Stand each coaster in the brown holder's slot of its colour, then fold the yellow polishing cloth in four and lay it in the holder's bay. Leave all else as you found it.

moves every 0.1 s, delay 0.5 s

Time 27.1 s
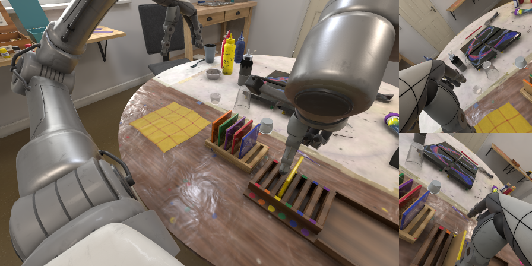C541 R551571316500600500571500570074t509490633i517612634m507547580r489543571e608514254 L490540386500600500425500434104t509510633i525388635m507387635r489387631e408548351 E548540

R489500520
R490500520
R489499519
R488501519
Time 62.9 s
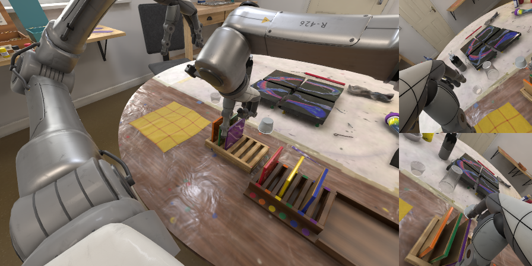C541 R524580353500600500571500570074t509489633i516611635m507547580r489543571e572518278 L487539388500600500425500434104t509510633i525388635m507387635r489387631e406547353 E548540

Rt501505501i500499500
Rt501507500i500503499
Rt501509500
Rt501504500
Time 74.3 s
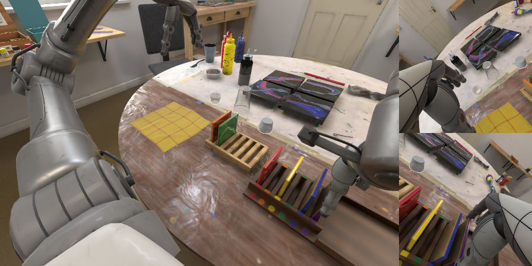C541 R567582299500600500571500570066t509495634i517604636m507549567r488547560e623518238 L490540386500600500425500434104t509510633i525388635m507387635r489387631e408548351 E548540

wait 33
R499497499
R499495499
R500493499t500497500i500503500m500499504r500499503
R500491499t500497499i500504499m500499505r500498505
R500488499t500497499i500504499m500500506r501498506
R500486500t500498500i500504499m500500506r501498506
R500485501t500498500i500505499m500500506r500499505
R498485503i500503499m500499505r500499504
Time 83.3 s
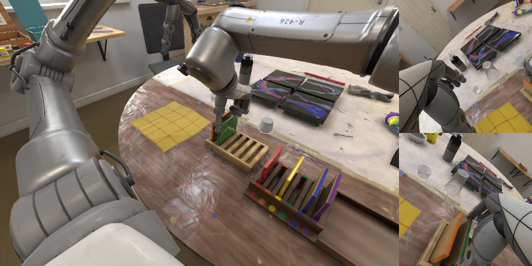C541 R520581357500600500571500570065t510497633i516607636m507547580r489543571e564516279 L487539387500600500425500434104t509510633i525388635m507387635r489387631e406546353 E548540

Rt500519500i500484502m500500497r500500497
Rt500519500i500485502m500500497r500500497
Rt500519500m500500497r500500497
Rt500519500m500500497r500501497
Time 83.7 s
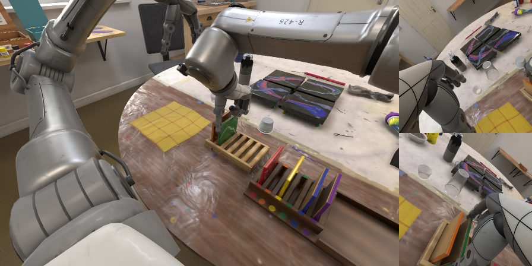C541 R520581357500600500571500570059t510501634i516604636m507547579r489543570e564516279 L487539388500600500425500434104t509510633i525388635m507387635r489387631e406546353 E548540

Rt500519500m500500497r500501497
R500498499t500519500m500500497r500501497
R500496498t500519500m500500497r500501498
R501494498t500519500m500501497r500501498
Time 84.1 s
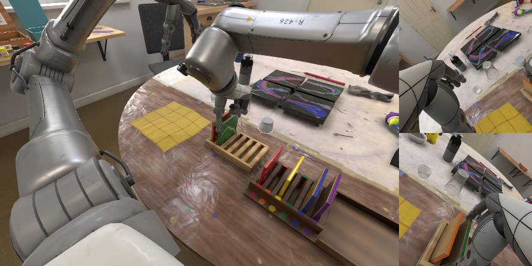C541 R520581357500600500571500570058t510501634i517603637m507547574r489543566e564516279 L487539388500600500425500434104t509510633i525388635m507387635r489387631e406546353 E548540

R501491498t500519500r500501499
R501488499t500519500r500502499
R501485499t500519500e499499501
R501483498t500519500e500497499
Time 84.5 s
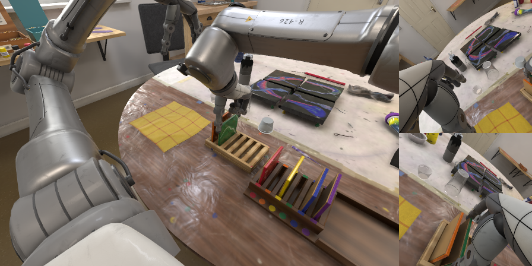C541 R520581357500600500571500570058t510501634i517603637m507547571r489545562e564516279 L487539388500600500425500434104t509510633i525388635m507387635r489387631e406546353 E548540

R502483496t500519500e500491497
R505484492t500519500
R507484488t500519500
R509484484t500519500
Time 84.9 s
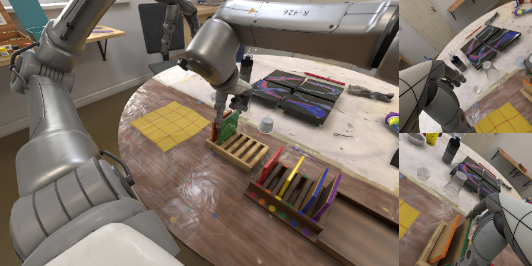C541 R520577357500600500571500570059t510501634i517603637m507548568r489547560e564515279 L487539387500600500425500434104t509510633i525388635m507387635r489387631e406546353 E548540

R510484480t500519500
R511485479t500519500
R512486480t500519500
R512486481t500519500
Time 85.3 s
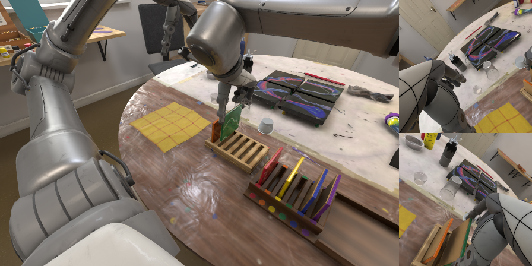C541 R521571355500600500571500570059t510501634i517603637m507548568r489547560e566512277 L487539387500600500425500434104t509510633i525388635m507387635r489387631e406547353 E548540

R512485481t500519500
R511485480t500519500
R512485479t500519500
R513485479t500519500
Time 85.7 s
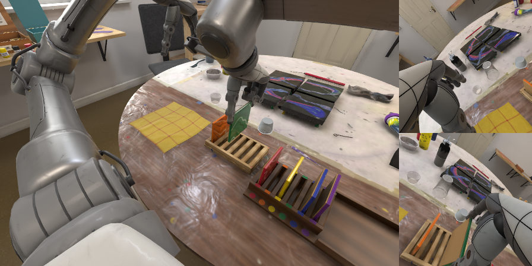C541 R525566349500600501571500570058t510501634i517603637m507548568r489547560e572507273 L487539388500600500425500434104t509510633i525388635m507387635r489387631e406547353 E548540

R513486480t500519500
R514488480t500519500
R516492479t500519500
R517495477t500519500
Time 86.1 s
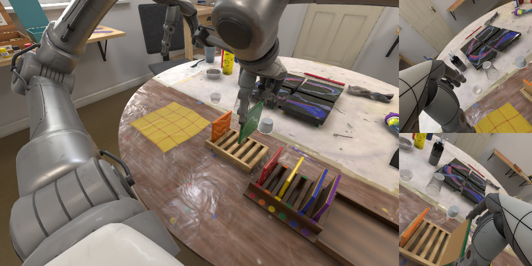C541 R531560340500600501571500570058t510501634i517603637m507548568r489547560e579502267 L487539388500600500425500434104t509510633i525388635m507387635r489387631e406547353 E548540

R517497476t500519500
R517498477t500519500
R516498478t500519500
R516498478t500519500
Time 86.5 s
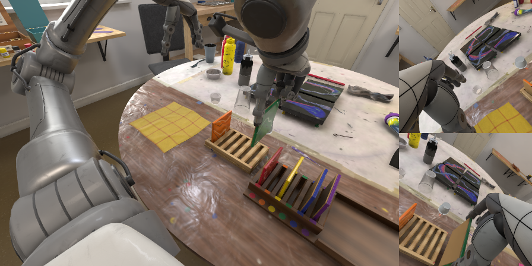C541 R536555332500600501571500570058t510501634i517603637m507548568r489547560e586498261 L487539388500600500425500434104t509510633i525388635m507387635r489387631e406547353 E548540

R516499479t500519500
R516500479t500519500
R515500478t500519500
R514503479t500519500
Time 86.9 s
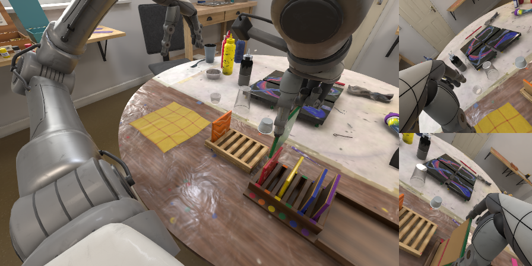C541 R546555321500600501571500570058t510501634i517603637m507548568r489547560e598498253 L490540386500600500425500434104t509510633i525388635m507387635r489387631e408548351 E548540

R512510483t500519500
R508516489t500519500
R504520495t500519500
R501520499t500519500
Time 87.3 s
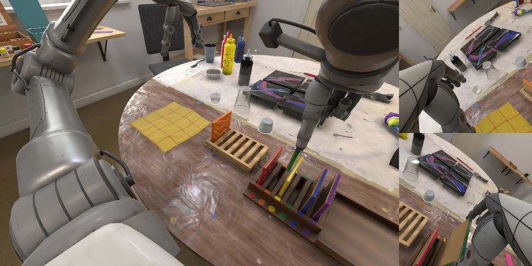C541 R553555313500600500571500570058t510501634i517603637m507548568r489547560e605498245 L490540386500600500425500434104t509510633i525388635m507387635r489387631e408548351 E548540

R500518499t500519500
R500516498t500519500
R500514498t500519500
R500512498t500519500
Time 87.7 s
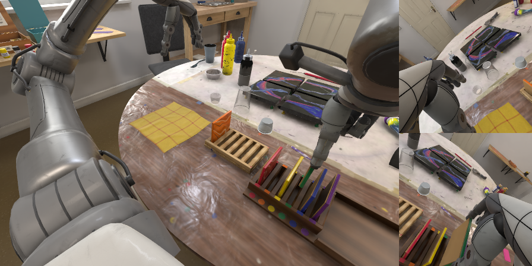C541 R557560307500600500571500570058t511501634i517603637m507548568r489547560e611499241 L490540386500600500425500434104t509510633i525388635m507387635r489387631e408548351 E548540

R499510498t500519500
R499508498t500519500
R500505498t500519500
R500503498t500519500
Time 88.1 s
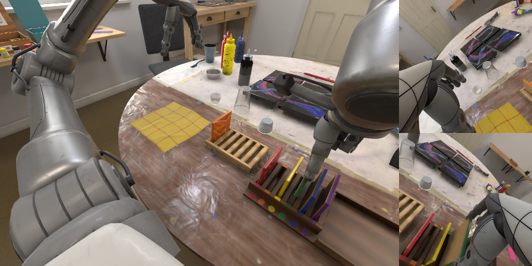C541 R558568307500600500571500570058t511501634i517603637m507548568r489547560e612503243 L490540386500600500425500434104t509510633i525388635m507387635r489387631e408548351 E548540

Rt500519500
Rt500519500
Rt500519500
Rt500519500i500486502
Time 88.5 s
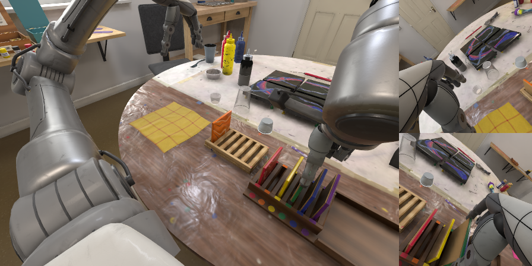C541 R557573307500600500571500570058t511501634i517603637m507548568r489547560e612506244 L490540386500600500425500434104t509510633i525388635m507387635r489387631e408548351 E548540

R500499500t500519500
R499499501t500519500
R499500501t500518500
R499501501t499518500
R500502500t499518500
R500502499t499518500
R500503498t499518500
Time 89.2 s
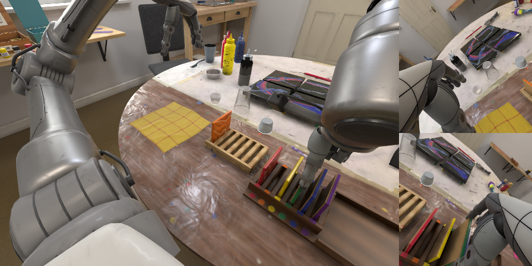C541 R557573307500600500571500570058t511502634i517604637m507548568r489547560e613506245 L490540386500600500425500434104t509510633i525388635m507387635r489387631e408548351 E548540

R500503498t499518500
R500504499t499518500
R500505499t499518500
R500506499t499518500
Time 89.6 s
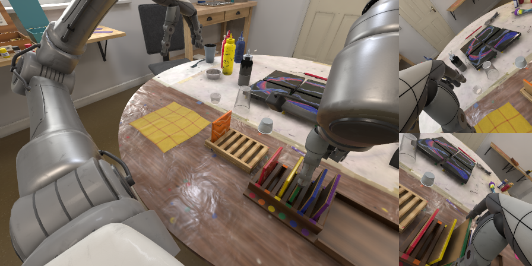C541 R557574308500600500571500570059t511502634i517604637m507548568r489547560e612507245 L490540386500600500425500434104t509510633i525388635m507387635r489387631e408548351 E548540

R500506498t499518500
R500505498t499518500
R500504499t499518500
R500504499t499518500
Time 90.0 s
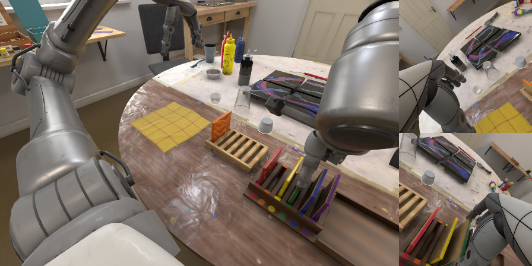C541 R557576307500600500571500570059t511502634i517604637m507548568r489547560e612508246 L490540386500600500425500434104t509510633i525388635m507387635r489387631e408548351 E548540

R500504499t499518500
R500504499t499518500
R500504499t499518500
R500503499t499518500
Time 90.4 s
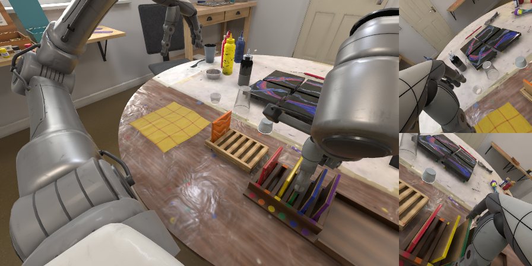C541 R557579307500600500571500570059t511502634i517604637m507548568r489547560e613509247 L490540386500600500425500434104t509510633i525388635m507387635r489387631e408548351 E548540

R500502498t499518500
R500501498t499518500
R500501498t499518500
R500501499t499518500
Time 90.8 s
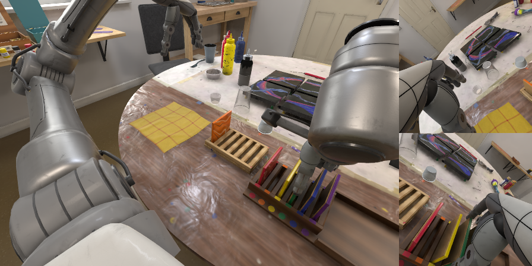C541 R557581308500600500571500570059t511502634i517604637m507548568r489547560e613510247 L490540386500600500425500434104t509510633i525388635m507387635r489387631e408548351 E548540

R500499499t499518500
Rt499518500
Rt499518500
Rt499519500
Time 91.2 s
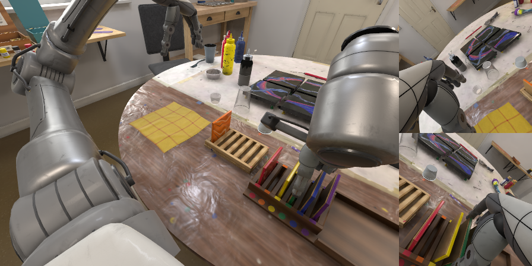C541 R557582307500600500571500570059t511502634i517604637m507548568r489547560e613511248 L490540386500600500425500434104t509510633i525388635m507387635r489387631e408548351 E548540

Rt499519500
Rt499518500
Rt499516501i500487502
Rt499506500i500495501
Rt500499500i500501500
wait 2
Rt500500501i500499500
Rt500499500i500501500
Rt499494500i500503499m500499502r500499502
Rt498490498i500505498m500499506r500497506
Rt499492499i500507498m500500506r500497507
Rt499497500i500507498m500500507r500498507
Ri500506498m500500506r500499505
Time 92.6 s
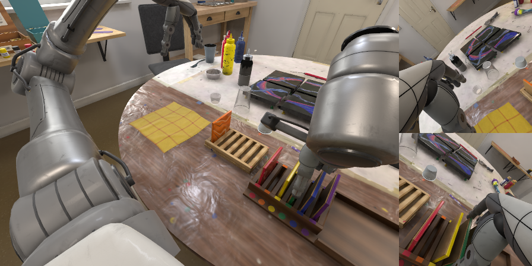C541 R557582308500600500571500570063t510499634i516606636m507548568r489547560e613511248 L490540386500600500425500434104t509510633i525388635m507387635r489387631e408548351 E548540

Ri500501500m500500505
Rr500500502
Rm500500501
hold
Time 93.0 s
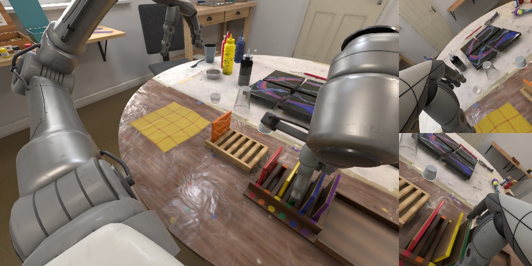C541 R557582307500600500571500570073t509489633i516608635m507547573r489544566e613511248 L490540386500600500425500434104t509510633i525388635m507387635r489387631e408548351 E548540

hold
hold
Re501505502
Re504514504
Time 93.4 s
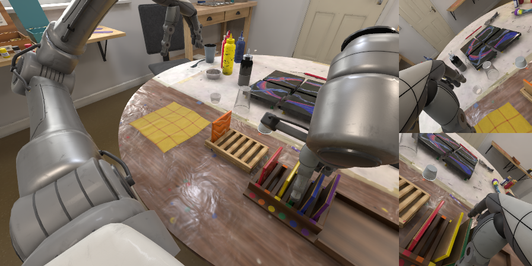C541 R557582307500600500571500570075t509489633i516613634m507547580r489543571e613511248 L490540386500600500425500434104t509510633i525388635m507387635r489387631e408548351 E548540

Re506522506
Re506522506
R499498499
R499495499
R499492498
R500489498
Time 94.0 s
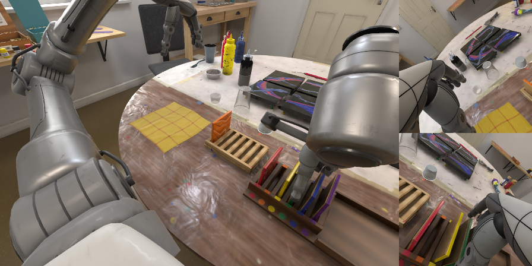C541 R557582307500600500571500570075t509489633i516613634m507547580r489543571e614513248 L490540386500600500425500434104t509510633i525388635m507387635r489387631e408548351 E548540

R500487499
R500485500
R499483502
R497484505
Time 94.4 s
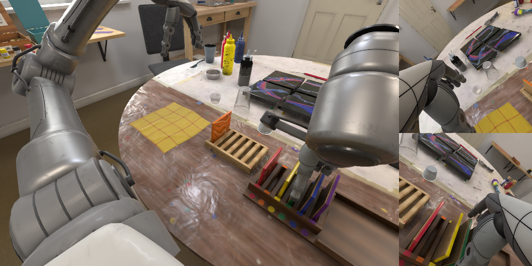C540 R556579311500600500571500570075t509489633i516613634m507547580r489543571e615516253 L489538389500600500425500433104t509510633i525388635m507387635r489387631e407546354 E548540

R492487510
R488491514
R486495516
R485498517
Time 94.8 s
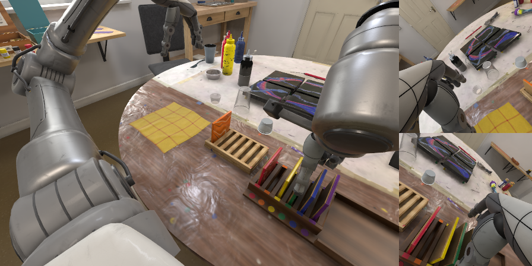C540 R557574311500600500571500570075t509489633i516613634m507547580r489543571e614513252 L489538389500600500425500433104t509510633i525388635m507387635r489387631e407546354 E548540

R486499518
R486500518
R486500517
R485500517
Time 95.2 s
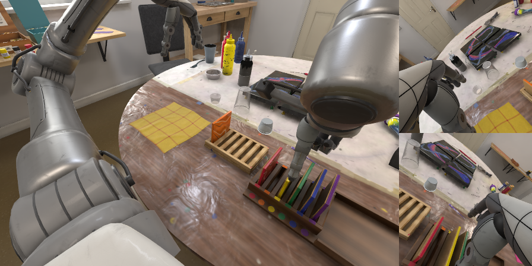C540 R553569316500600500571500570075t509489633i516613634m507547580r489543571e611511254 L489538389500600500425500433104t509510633i525388635m507387635r489387631e407546354 E548540

R485500517
R485501517
R486502518
R487504518
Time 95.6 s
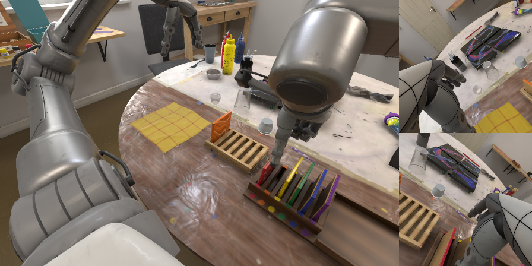C540 R547569324500600499571500570075t509489633i516613634m507547580r489543571e604510260 L489538389500600500425500433104t509510633i525388635m507387635r489387631e407546354 E548540

R487506517
R487507517e483511514
R486507518
R486508519
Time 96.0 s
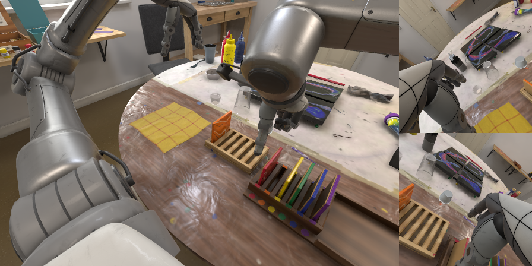C541 R541573330500600499571500570075t509489633i516613634m507547580r489543571e596514264 L489541387500600500425500433104t509510633i525388635m507387635r489387631e407549352 E548540

R487508520
R488508520
R488508519
R488507517
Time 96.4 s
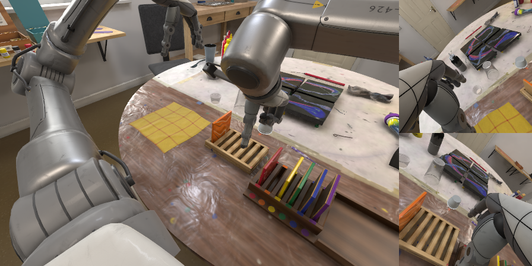C541 R535576338500600499571500570075t509489633i516613634m507547580r489543571e589516270 L489541387500600500425500433104t509510633i525388635m507387635r489387631e408549352 E548540

R487505516
R487504515e482514510
R487504514e482515510
R488504512
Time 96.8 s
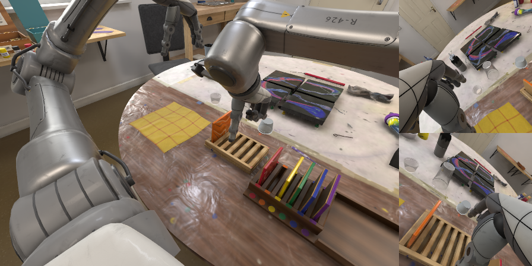C541 R528578347500600499571501570075t509489633i516613634m507547580r489543571e579518275 L487539388500600500425500434104t509510633i525388635m507387635r489387631e406547353 E548540

R488502510
R489501508
R491500507
R493500505e489510505
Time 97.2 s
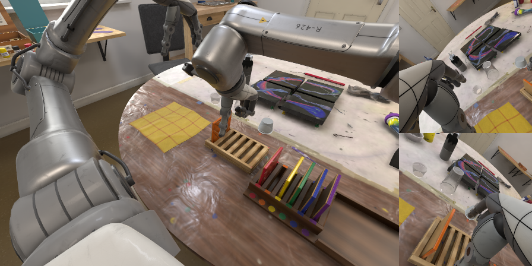C541 R522580355500600499571501570075t509489633i516613634m507547580r489543571e571522279 L487539388500600500425500434104t509510633i525388635m507387635r489387631e406547353 E548540

R495499504e492512504
R496499503e493510504
hold
hold
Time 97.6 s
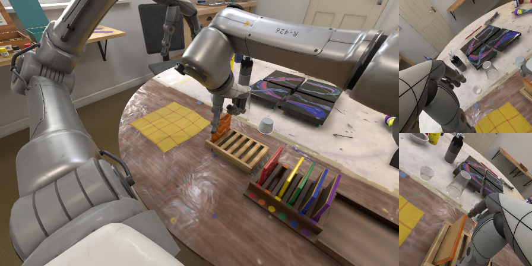C541 R518582359500600499571500570075t509489633i516613634m507547580r489543571e564524282 L487539387500600500425500434104t509510633i525388635m507387635r489387631e406547353 E548540

hold
hold
hold
hold
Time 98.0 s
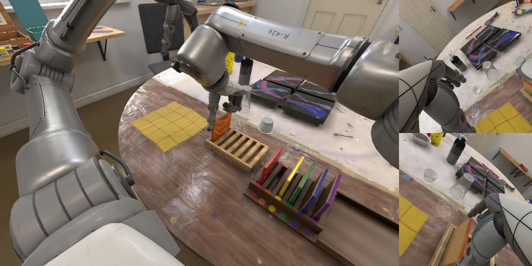C541 R515581362500600500571500570075t509489633i516613634m507547580r489543571e561527283 L487539387500600500425500434104t509510633i525388635m507387635r489387631e406546353 E548540

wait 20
Rt500503501i500497501
hold
R499500498t501505501i500493501
Rt501507500i500491500
R500499498t502509500i500490500
Rt502509500i500491500
Rt500501500i500497500
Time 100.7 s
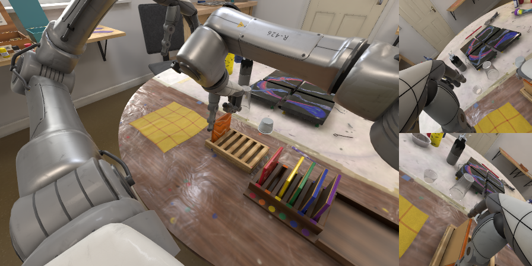C541 R515582362500600500571500570072t509491633i516611635m507547580r489543571e561528283 L487539387500600500425500434104t509510633i525388635m507387635r489387631e406547353 E548540

Rt500507501i500490501m500500498r500500498
Rt500515502i501484502m500500496r500500497
Rt500519502i500482501r500500497
Rt501520501i501481500m500500497r500500497
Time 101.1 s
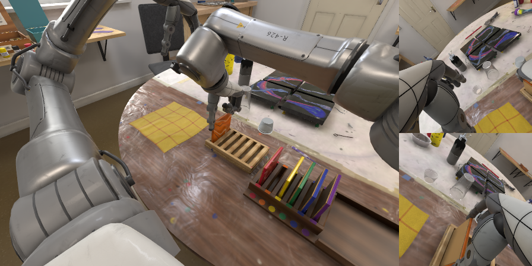C541 R515582362500600500571500570060t510499634i516601635m507547580r489543571e561528283 L487539387500600500425500434104t509510633i525388635m507387635r489387631e406547353 E548540

Rt500519501m500500497r500500497
Rt500519500m500500497r500500497
Rt500519501m500500497r500501497
Rt500519501m500500497r500501497
Rt500519501m500500497r500501497
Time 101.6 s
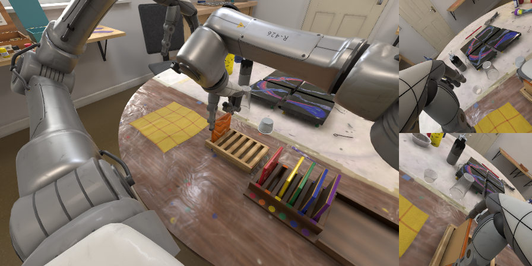C541 R515582361500600500571500570059t510499634i516600636m507547576r489543568e561528283 L487539387500600500425500434104t509510633i525388635m507387635r489387631e406547353 E548540

Rt500519501m500500497r500501497
Rt500519501m500501497
Rt500519501r500501499
R500498499t500519501r500502499
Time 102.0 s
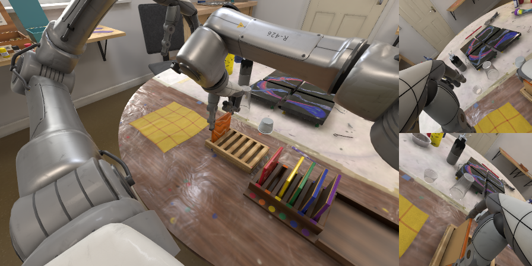C541 R515582361500600500571500570059t510499634i517599635m507547572r489544564e561528283 L487539387500600500425500434104t509510633i525388635m507387635r489387631e406547353 E548540

R500496498t500519501
R500494498t500519501
R500492498t500519501e497501501
R500490499t501519501e497502501
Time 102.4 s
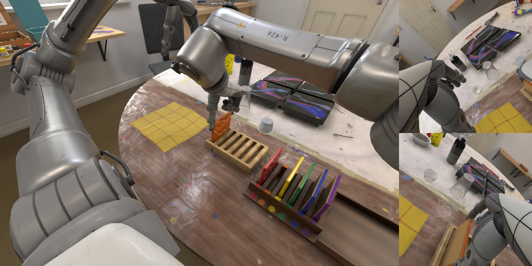C541 R515582361500600500571500570059t510499634i517599635m507548568r489545561e561528283 L487539387500600500425500434104t509510633i525388635m507387635r489387631e406547353 E548540

R500488499t501519501
R501485497t501519501
R502485493t501519501e500486497
R505485489t501519501e504481494
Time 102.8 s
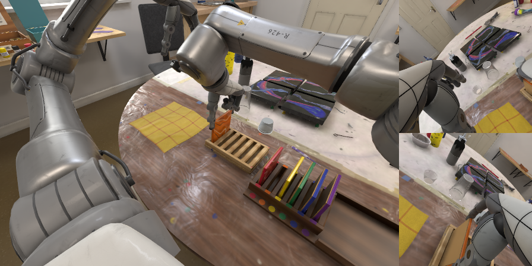C541 R515580361500600500571500570059t510499634i517599635m507548568r489547560e561527283 L487539387500600500425500434104t509510633i525388635m507387635r489387631e406547353 E548540

R508487486t501519501e509479492
R511488483t501519501e512479491
R511487482t501519501e513481490
R511487482t501519501e513486491
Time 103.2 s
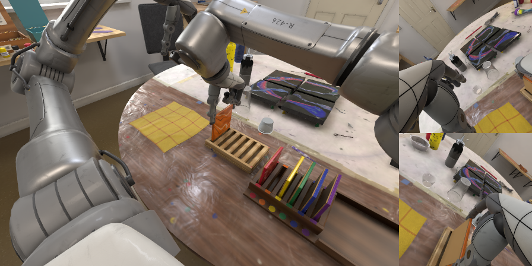C541 R516575361500600500571500570059t510499634i517599635m507548568r489547560e561526283 L487539387500600500425500434104t509510633i525388635m507387635r489387631e406547353 E548540

R512487482t501519501
R513487482t501519501
R513487482t501519501
R513486482t501519501
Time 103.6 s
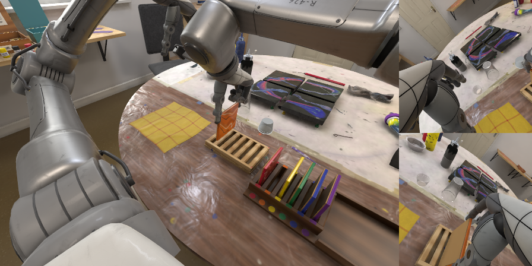C541 R519571355500600501571500570059t510499634i517599635m507548568r489547560e566517279 L487539387500600500425500434104t509510633i525388635m507387635r489387631e406547353 E548540

R512486483t501519501
R512486482t501519501
R512486482t501519501e511485487
R513486482t501519501i500482500e510482485
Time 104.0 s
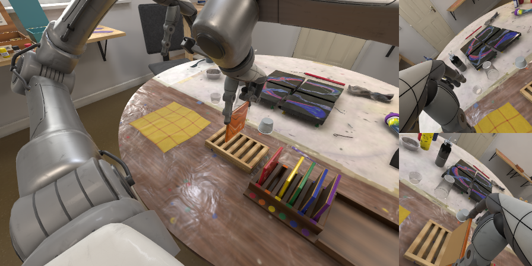C541 R524566348500600501571500570059t510499634i517599635m507548568r489547560e573511275 L487539388500600500425500434104t509510633i525388635m507387635r489387631e406547353 E548540

R512487481t501519501e511486486
R512488480t501519501
R511489480t501519501
R512492480t501519501
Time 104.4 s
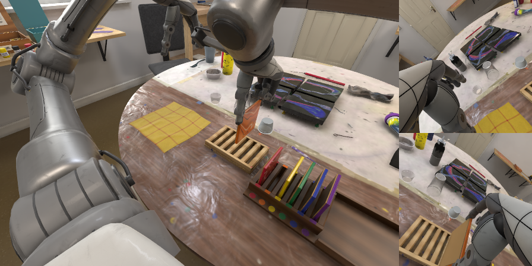C541 R529560341500600500571500570059t510499634i517599635m507548568r489547560e580508270 L487539388500600500425500434104t509510633i525388635m507387635r489387631e406547353 E548540

R513495480t501519501
R515497479t501519501
R514498479t501519501
R514499479t501519501
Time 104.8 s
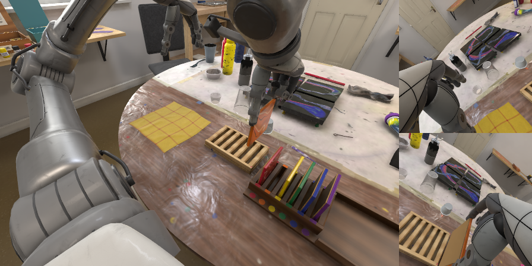C541 R534556334500600501571500570059t510499634i516599635m507548568r489547560e585501263 L487539388500600500425500434104t509510633i525388635m507387635r489387631e406547353 E548540

R513500478t501519501
R511505481t501519501
R508512487t501519501
R504519494t501519501
